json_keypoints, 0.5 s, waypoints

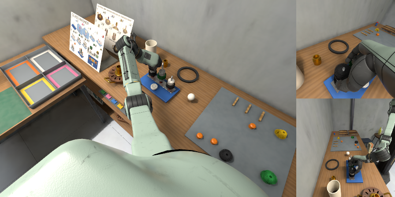R 623 493 143, 37 19 -91, 46 -89 0, 44, tips 19 13 149, 19 100 150, 8 52 87, -13 48 78. Base. Camera 84 48 767, 42 38 -83, 67 -74 0
{"arm": {"points": [578.2, 470.0, 252.3, 608.4, 521.0, 143.2, 637.7, 464.7, 143.5], "thumb": [19.2, 13.2, 148.7], "index": [19.4, 99.7, 150.0], "middle": [8.1, 52.1, 86.7], "ring": [-13.1, 48.0, 77.9]}, "base": [0.0, 0.0, 0.000]}

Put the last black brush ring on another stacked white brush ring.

{"arm": {"points": [583.2, 409.0, 310.6, 607.0, 464.1, 201.7, 643.4, 410.0, 201.9], "thumb": [19.2, 12.1, 148.7], "index": [19.4, 99.8, 150.0], "middle": [8.1, 52.7, 89.4], "ring": [-13.0, 48.1, 78.6]}}
